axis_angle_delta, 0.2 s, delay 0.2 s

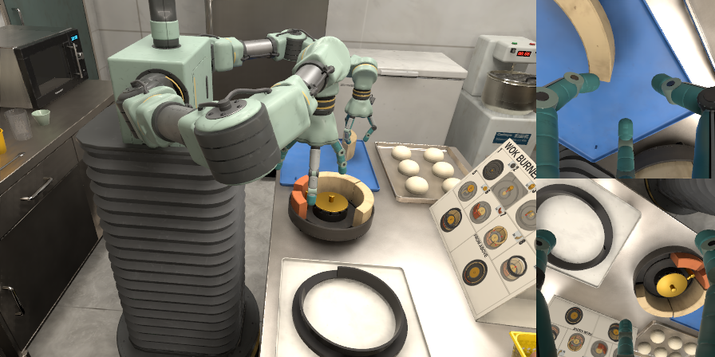R 388 -242 281, 0 0 -100, 0 100 0, 142, tips 0 -82 147, 71 41 147, -71 41 147. L 576 323 117, 1 0 -100, 99 -13 1, 61, tips 0 38 146, 33 -19 147, -33 -19 147. Base. Camera 334 -914 688, -5 85 -53, 100 7 3

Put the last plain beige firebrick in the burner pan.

right position: 0.0 0.0 0.0; rotation: 0.95 0.30 0.02 0.1
left position: 0.3 9.5 -0.7; rotation: -0.03 0.80 0.59 0.8; gripper: 6.1; thumb: 0.0 -0.1 0.0; index: 0.0 0.0 0.0; middle: 0.0 0.0 0.0
base: 0.0 0.0 0.0
